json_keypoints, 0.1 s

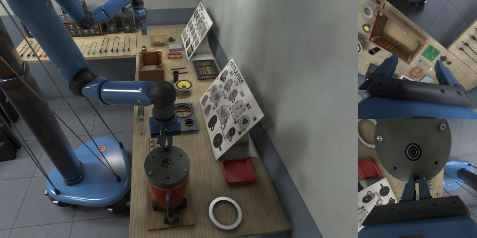R 370 -555 232, 0 0 -100, -97 24 0, 14. L 520 309 270, 0 0 -100, -16 99 0, 94. Base. Camera 229 -1019 841, 27 66 -70, 93 -38 0
{"right": {"points": [370.5, -554.6, 351.9, 386.6, -558.7, 231.9, 354.0, -550.5, 231.9]}, "left": {"points": [520.2, 309.6, 390.2, 511.1, 365.8, 270.1, 529.2, 253.2, 270.2]}, "base": [0.0, 0.0, 0.000]}

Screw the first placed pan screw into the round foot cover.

{"right": {"points": [371.0, -554.6, 349.6, 380.6, -556.3, 229.6, 360.9, -552.7, 229.6]}, "left": {"points": [520.7, 308.9, 390.1, 511.5, 365.1, 270.1, 529.7, 252.6, 270.2]}}
